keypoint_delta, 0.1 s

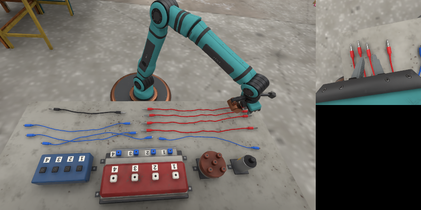R 554 645 463, 42 91 5, 12 0 -99, 24. Base. Camera 720, 6 81 59, 100 -8 0

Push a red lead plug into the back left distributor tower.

R505515501 B500500500
